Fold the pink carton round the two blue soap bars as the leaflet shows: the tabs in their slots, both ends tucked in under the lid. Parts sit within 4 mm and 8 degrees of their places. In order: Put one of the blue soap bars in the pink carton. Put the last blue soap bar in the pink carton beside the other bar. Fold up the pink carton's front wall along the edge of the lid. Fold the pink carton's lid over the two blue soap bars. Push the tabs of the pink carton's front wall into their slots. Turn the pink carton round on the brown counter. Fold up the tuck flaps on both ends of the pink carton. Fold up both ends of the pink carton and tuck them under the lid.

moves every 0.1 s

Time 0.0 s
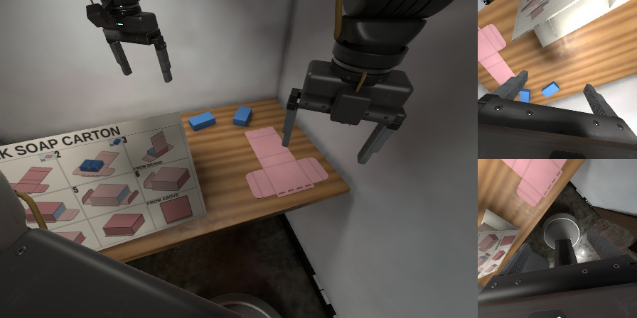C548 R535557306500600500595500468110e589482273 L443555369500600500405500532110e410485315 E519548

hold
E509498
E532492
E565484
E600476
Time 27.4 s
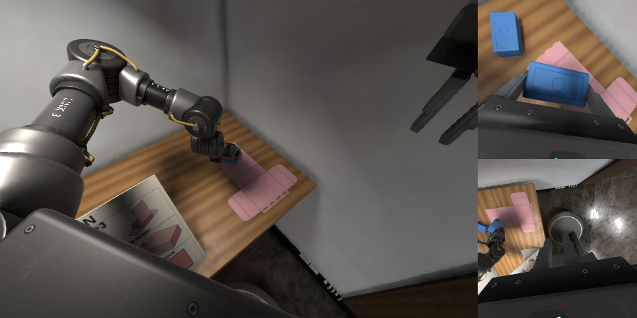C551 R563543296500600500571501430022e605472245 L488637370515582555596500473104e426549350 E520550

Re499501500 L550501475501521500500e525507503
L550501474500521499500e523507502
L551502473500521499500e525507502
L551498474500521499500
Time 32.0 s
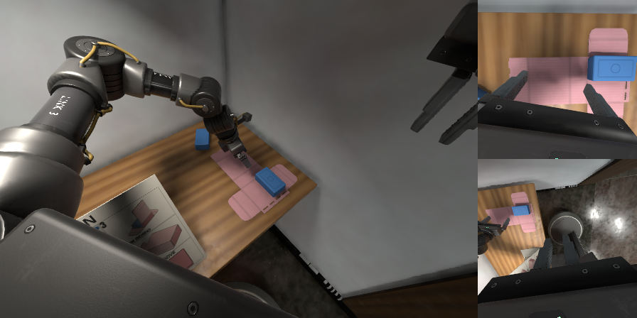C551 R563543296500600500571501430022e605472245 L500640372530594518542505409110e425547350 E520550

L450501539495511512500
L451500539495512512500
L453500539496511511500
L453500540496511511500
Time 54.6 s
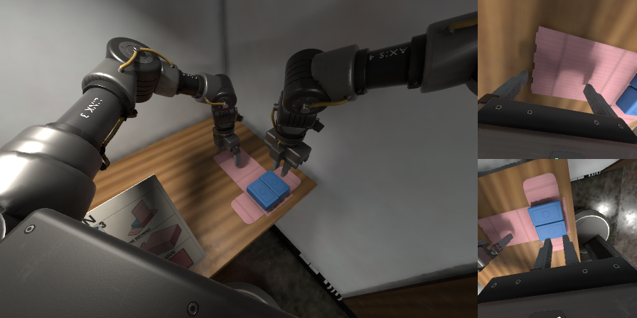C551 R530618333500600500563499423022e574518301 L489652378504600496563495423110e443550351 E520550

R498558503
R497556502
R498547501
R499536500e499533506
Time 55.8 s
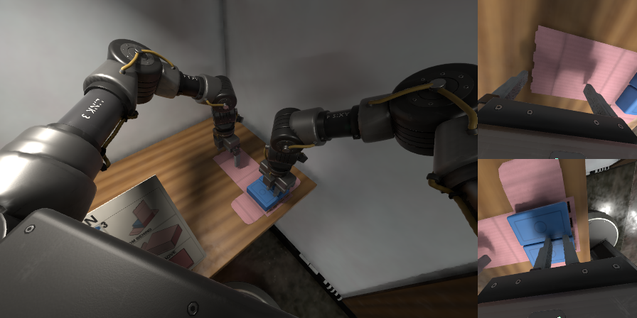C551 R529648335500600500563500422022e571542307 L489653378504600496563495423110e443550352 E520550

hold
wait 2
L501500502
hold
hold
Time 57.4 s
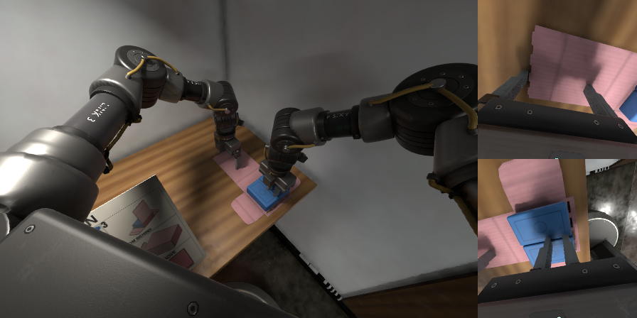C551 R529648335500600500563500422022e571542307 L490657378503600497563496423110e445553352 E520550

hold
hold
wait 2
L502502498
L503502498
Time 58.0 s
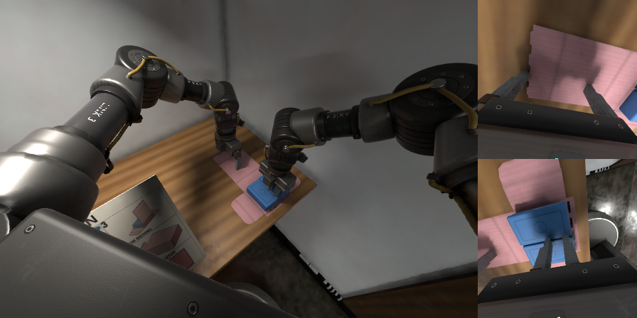C551 R529648335500600500563500422022e572542307 L490657378503600497563496422110e445553352 E520550

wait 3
L503501498
hold
hold
L504497497
L504492497499500499500
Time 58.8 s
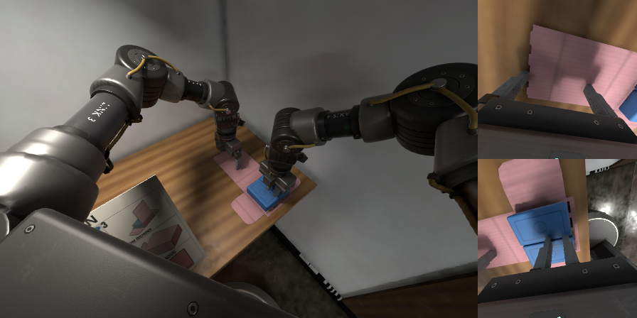C551 R530648335500600500563500422022e572542307 L490656378502600497563496422110e445553351 E520550

L505485496500500500500
L505480496
L507476494501501501500
L509472492501501501500
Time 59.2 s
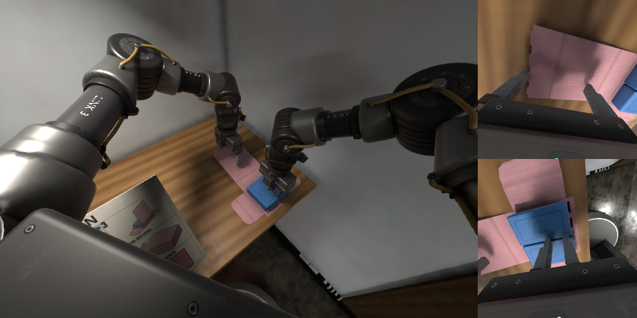C551 R530648335500600500563500422022e572542307 L491648377500600500563500422110e445548352 E520550

L510471490501501501500
L512470488501500501500
L513473486
L514474485500501500500
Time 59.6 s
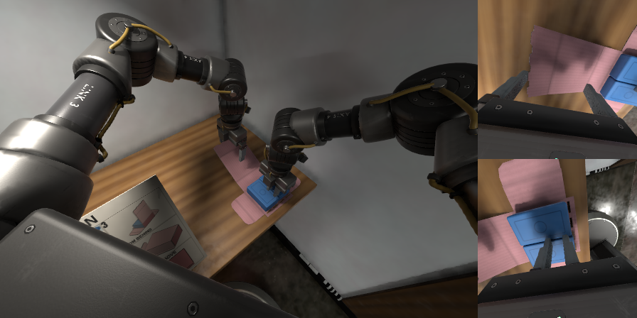C551 R530648335500600500563500422022e572542307 L494636374497600503563504423110e445539351 E520550

L514476483500501500500e506480496
L514479483500501501500
L511487488
L505495495
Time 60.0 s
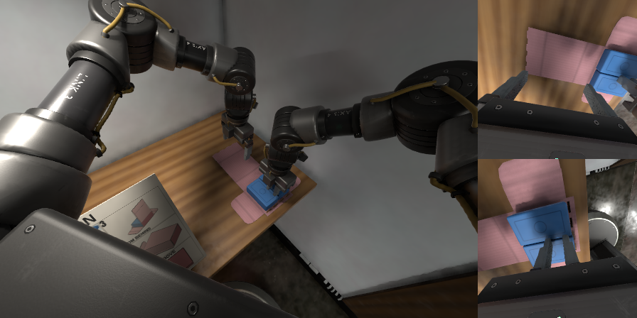C551 R529647335500600500563500423021e571541307 L497628369496600505562506422110e448532350 E520550

hold
hold
hold
L493512512497500497500
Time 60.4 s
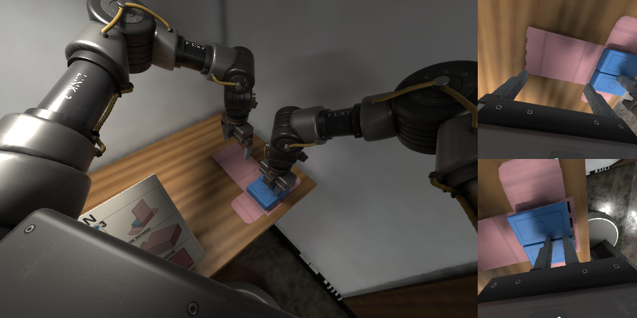C551 R529647335500600500563500423021e572541307 L497628369497600504562505422110e448532350 E520550

L485524523494500495500
L479533527493500494500
L482535523494500495500
L488537516495500496500
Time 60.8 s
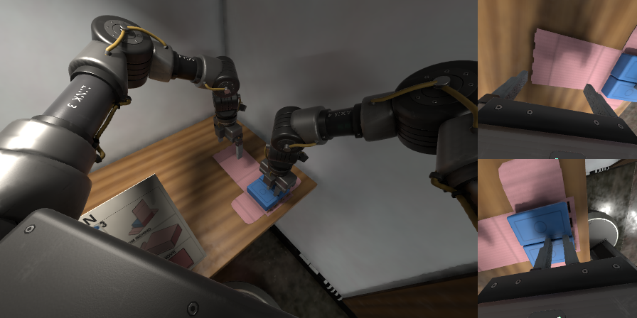C551 R530647335500600500563500422021e572541307 L490640378504600495562494422110e442540351 E520550

L492538512497500497500
L496536506498500498500
L498531503
L501521500
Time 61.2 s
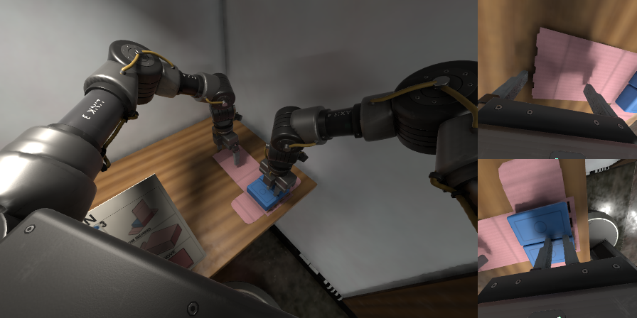C551 R529647335500600500563500422021e572541307 L489653380506599492562490422110e443551352 E520550

L502512499
L503505497
L504502496
L505502495
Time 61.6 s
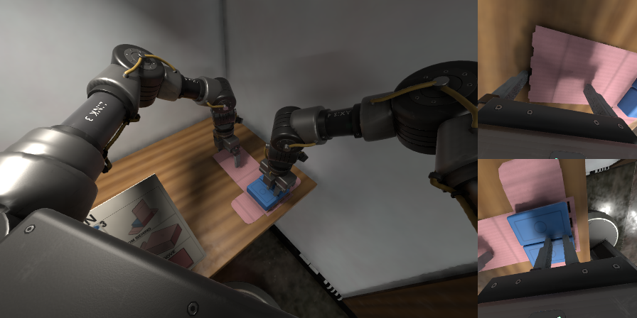C551 R529647335500600500563500422021e572542307 L490655379506600493563491422110e444553352 E520550

L506502495
L505501496
hold
hold
hold
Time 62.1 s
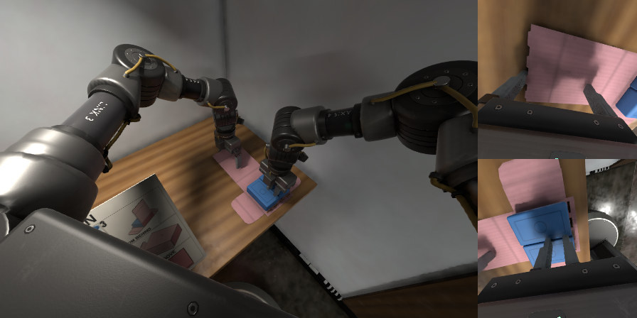C551 R530647335500600500563500422021e572541307 L490655378505600493563491422110e444553352 E520550

R501506500500501500500 L503501499
hold
hold
hold
L503503498501500501500
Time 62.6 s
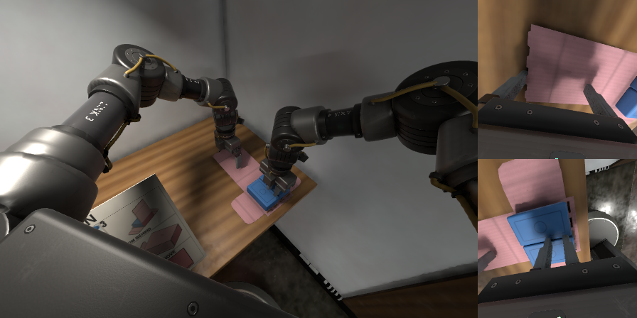C551 R530647335500600500563500422022e572542307 L491655378505600493563492423110e444553352 E520550

L504505498503500502500
L504506498504501503500
R501506500500500500500 L503507497502501502496
L503507497501501501500
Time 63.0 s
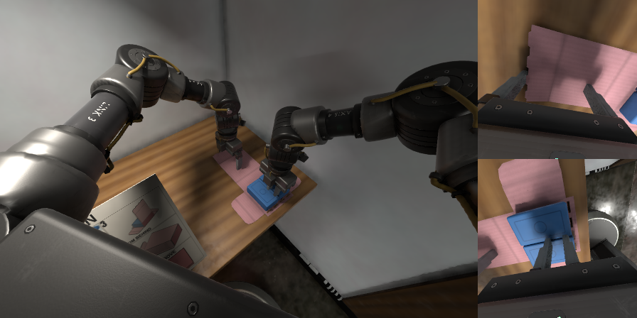C551 R530647335500600500563500422022e572542307 L491656378502600498563498422110e446553352 E520550

L503508498
hold
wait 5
R501497500 L502510499501500501500
R501486500 L501511500502500502500
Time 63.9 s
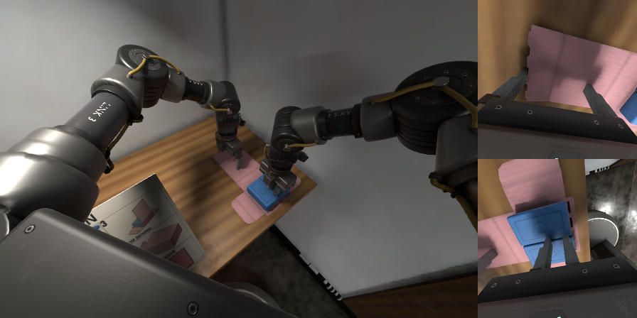C551 R530647335500600500563500422022e572541307 L491656378502600498563498422110e446553352 E520550

R504465500 L500510500504500504500
R506448499 L501509500506500505500
R508440498 L501508500508500506500
R508440497 L501508500509500507506
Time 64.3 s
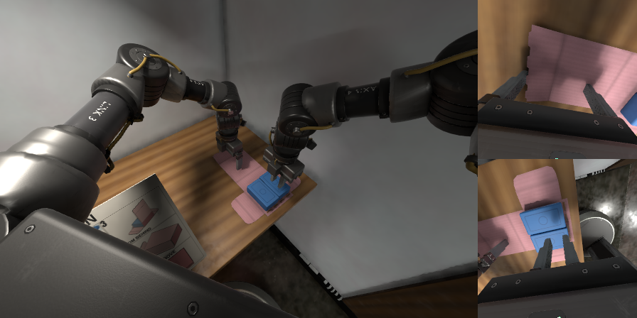C551 R531632334500600501563500422022e576528304 L491656378500600501563501422109e447552352 E520550

R508441498 L501508500509500507500
R507442498 L501508500509500508506
R508443496 L501508499509500508506
R510443492 L501508499509500508506
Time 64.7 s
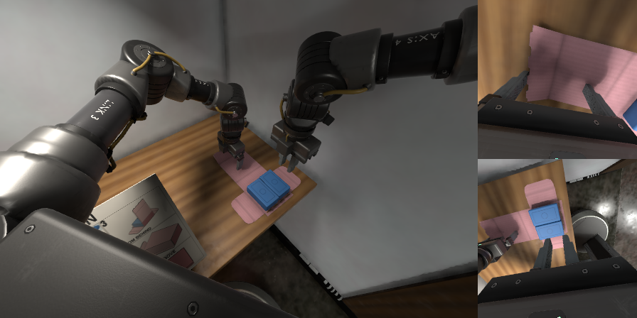C551 R534606332500600501563501422022e580512298 L491654378493599510562512423106e450551352 E520550

R513444488 L501508499508500507506e515507499
R514446485 L501508499508500507506e513510498
R517448482 L502509499508500507506
R519449480e517463468 L502509499507500506506
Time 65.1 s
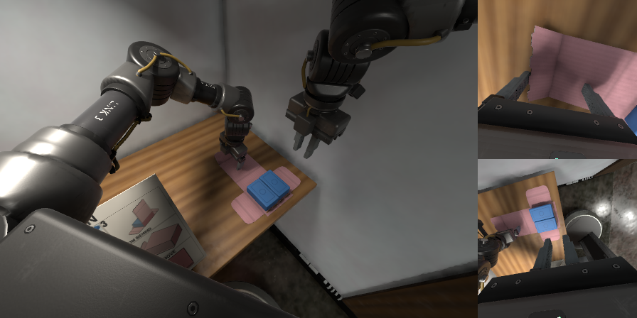C551 R538587327500600501563501422022e587497288 L491653377487598517562521424102e453551351 E520550

R522453477 L502509499507500506506
R523453475 L502509499507500506506
R525455472 L502509499507500506506
R527459470 L502510499507500505506
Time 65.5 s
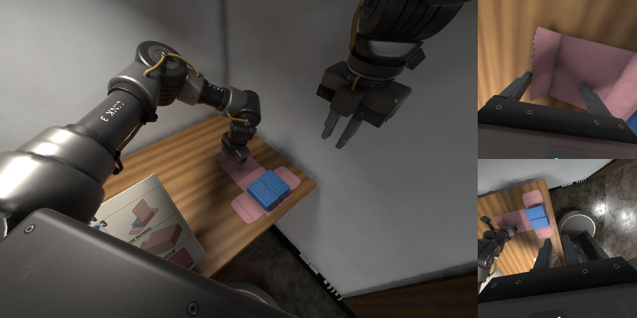C551 R548565315500600501563501422022e595485274 L492652376481595524560531426095e458551351 E520550

R528461468e519472451 L502509499506500505506
R529462468e516473448 L502509499506500505506
R528462468e515477449 L501510500504500504506
R526464471 L500510501503500502506
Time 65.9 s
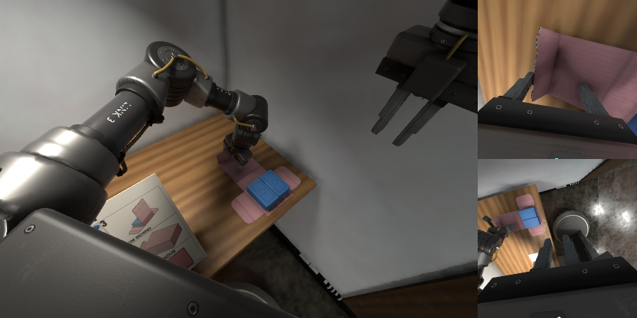C551 R559549302500600501563501422022e603475254 L493651375476592530558538428087e462551350 E520550

R517477483 L500511501502500501506
R507490495 L499511502502500501506
L499510503501500501506
R500502504 L498510504501500501506
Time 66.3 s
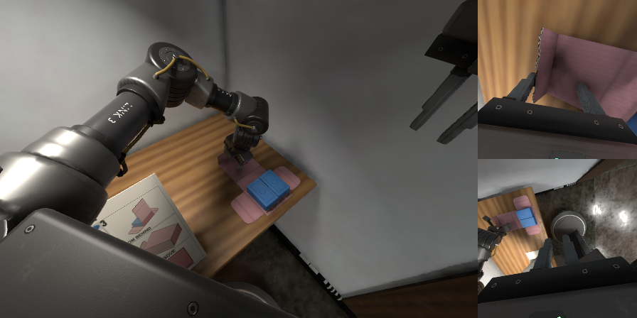C551 R563543297500600501563501422022e605472247 L493652375476592530558539428080e462551350 E520550

L498510504501500501506
L497509504502500502506
R500501503 L497509504503500502506
L496508505503499502506
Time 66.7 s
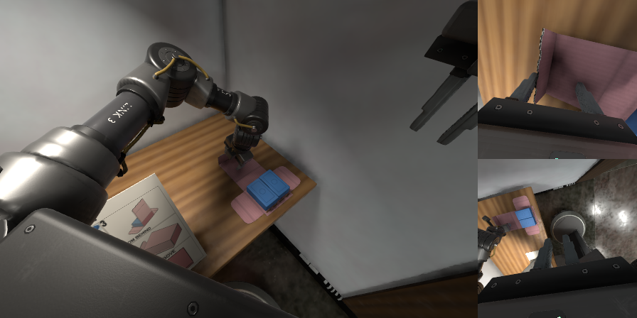C551 R563543296500600500563500422022e605472247 L493652374477593529558537427075e462551350 E520550

L496508505503499502506
L496508506502499502506
L496508505502500502506
L496508505502500502505
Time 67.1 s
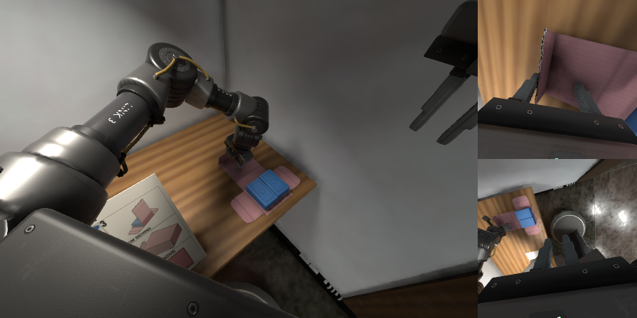C551 R563543296500600500563500422022e605472247 L494652375477593529558537427069e462551350 E520550

hold
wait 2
R499501505
hold
R499501505
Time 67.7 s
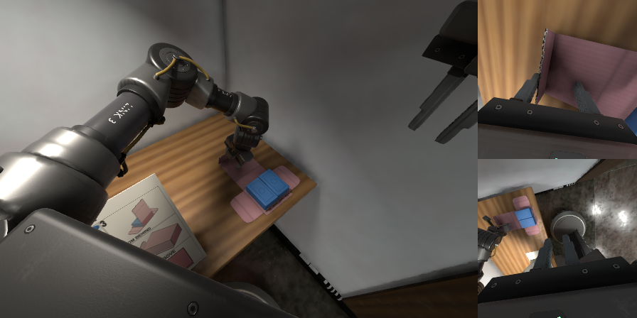C551 R563543297500600500563500422022e604472248 L494652375477593530558538427067e462551350 E520550

hold
R500501503
hold
L495507504503499502505
L497503503506499505500
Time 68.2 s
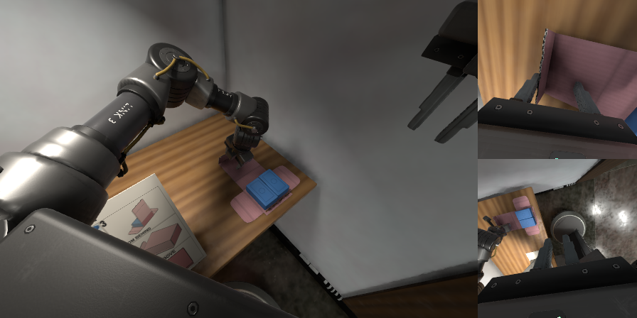C551 R563543297500600500563500422022e604472248 L494652374477592530558538428067e462551350 E520550

L498499503510499508490
L499499503511499510500
L498500503510500509500
L498502503509500508500e526503491
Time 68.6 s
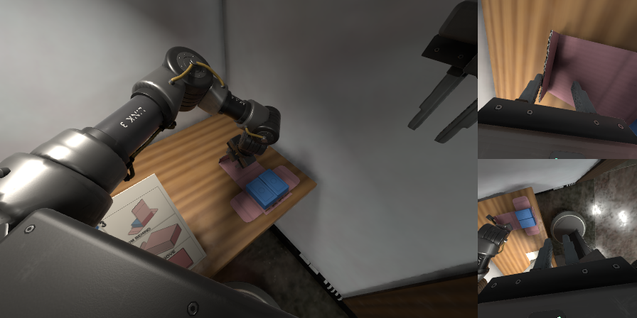C551 R563543297500600500563500422022e604472247 L493651374468586540554551433057e470552347 E520550

L498504502509500507468e529501489
L497505503509500506500e525503490
L497506503507500505466
L497505503506500505500
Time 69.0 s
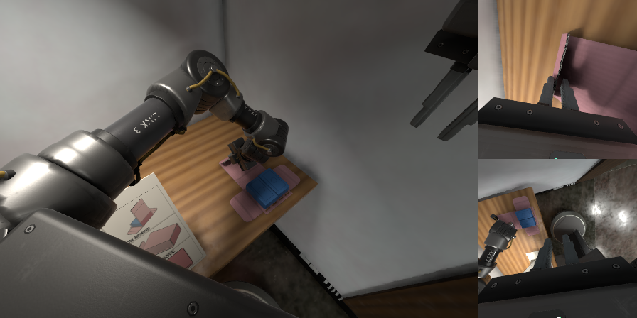C551 R563542297500600500563500422022e604472246 L492651375461578549549563440010e479552343 E520550

L498504503505500504485
L497502504
L498502503
L499503502499500500500
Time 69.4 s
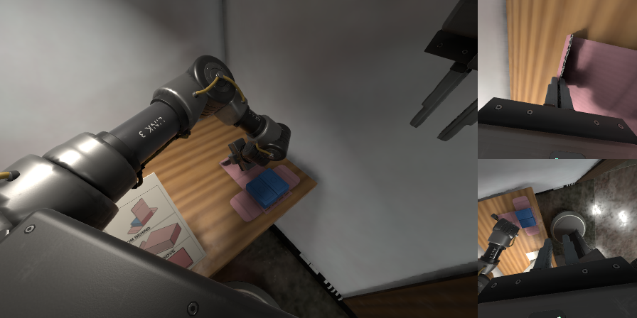C551 R563542297500600500563500422022e604472247 L492650377458574553546568443002e482554342 E520550

hold
L499504502
L499504501499500499500
hold
hold
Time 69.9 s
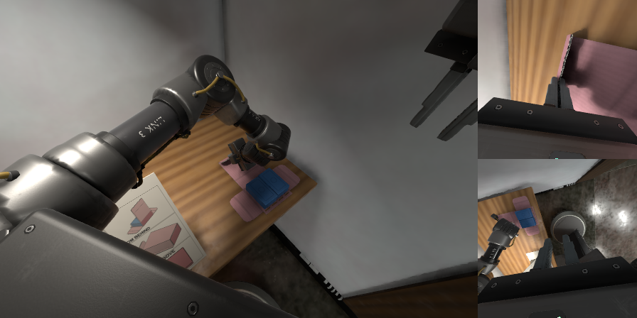C551 R563542297500600500563500422022e604472247 L491650377457574553546568443002e482554342 E520550

hold
L499491501
L500478500e502473499
L502467497e503465498
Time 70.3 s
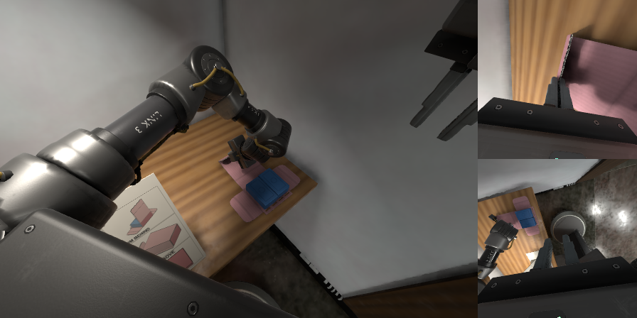C551 R563542297500600500563500422022e604472246 L492645376458575552547566442002e482550342 E520550

L504466494e507463494
L505467491e509466492
L507468490e510467490
L509470488e512467487
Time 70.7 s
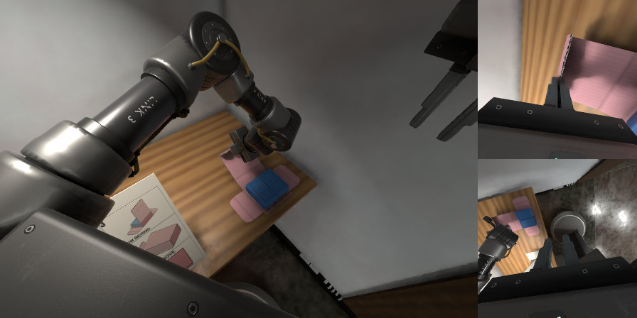C551 R563542297500600500563500422022e604472247 L493634374458574552547567442002e485536339 E520550

L511472487e513469486
L513472484e512473486
L514474482e510477487
L515476481e514476482
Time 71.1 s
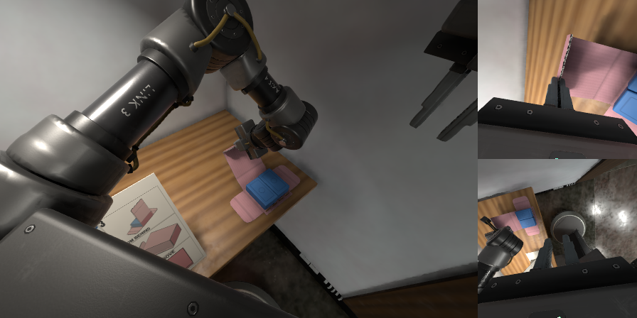C551 R563542297500600500563500422022e604472247 L499622367458574552546567442002e490525334 E520550

L516478480e516475480
L516480479e515480481
L516483479
L511490486
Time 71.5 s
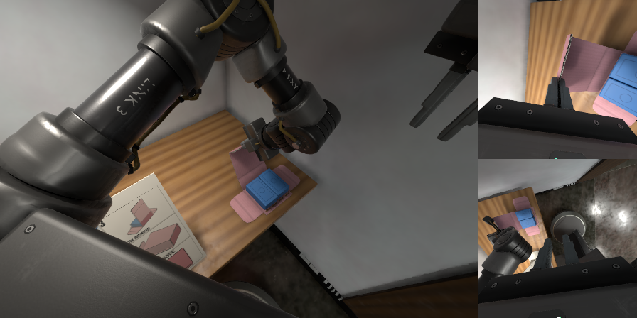C551 R563542297500600500563500422022e604472247 L504615360458574552547567442002e495517327 E520550

hold
hold
L500500501
hold
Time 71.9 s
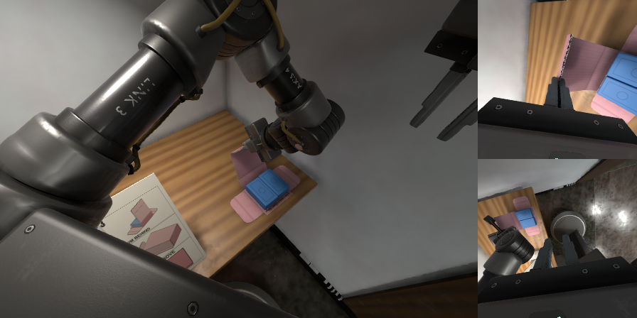C551 R563542297500600500563500422022e604472246 L506614358458574552547567442002e496517326 E520550

hold
hold
L500499499
hold
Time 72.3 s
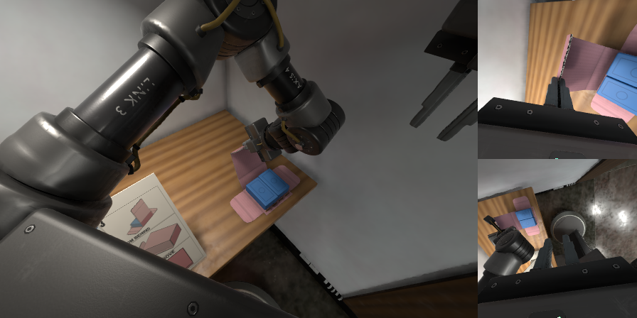C551 R563542297500600500563500422022e604472246 L506614358458574552547567442002e496517326 E520550

hold
hold
L499502501496500496540
L496506504491500492540
L491513511487500489540
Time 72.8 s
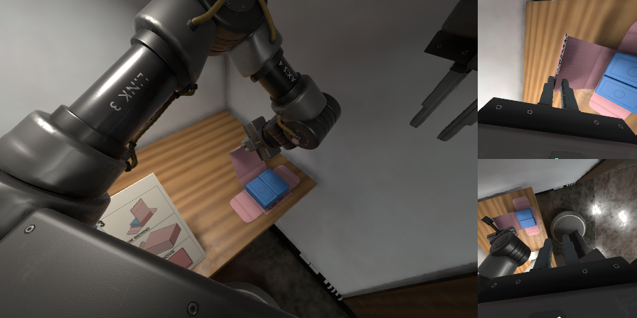C551 R563542297500600500563500422022e604472247 L505614358460577549549564440015e491515329 E520550

L487519517485500489540
L487519517486500489540
L490517513489500491540
L493514509491500492540e466511518
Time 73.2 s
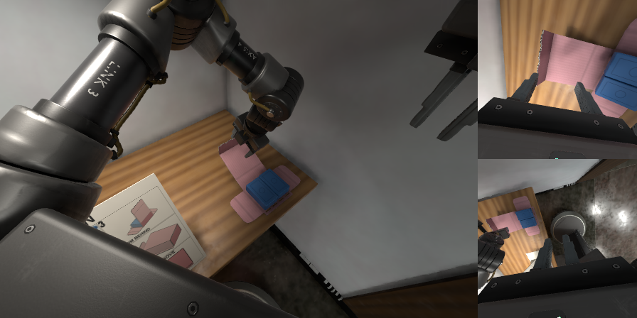C551 R563542297500600500563500422022e604472246 L501621364472590534557544430072e475517338 E520550

L493514508491500493531e466516518
L493515509491500492500e465518517
L492518510491500492500e467522516
L493519509491500493500e469524514
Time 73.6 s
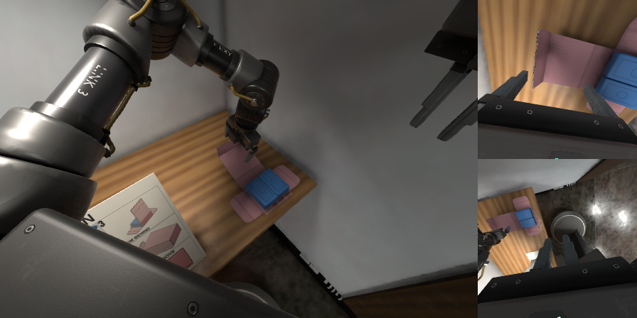C551 R563542297500600500563500422022e604472246 L498628368483596521560527425110e462524345 E520550

L494521508491500492500e471525512
L497530505489500490500
L498539503487500489500
L499544501489500491500
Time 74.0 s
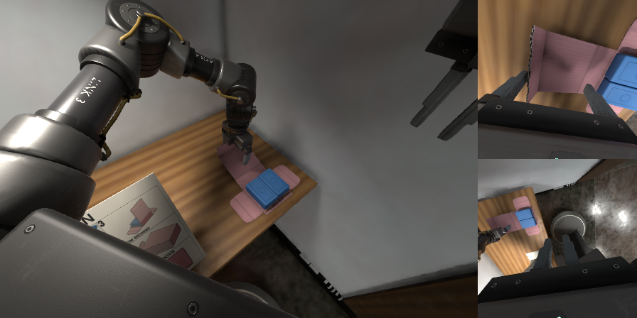C551 R563542297500600500563500422022e604472246 L496637370493599509563511423110e451536350 E520550

L499543501493500494500
L501534499
L503522496
L504508495
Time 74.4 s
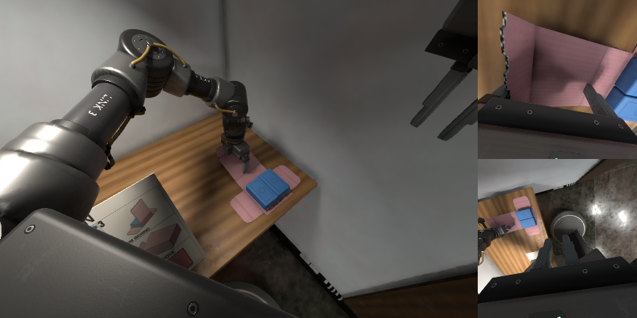C551 R563542297500600500563500422022e604472246 L497653370500600500563500422110e450547351 E520550

L503499495
L502492496
L502489497
L502486498
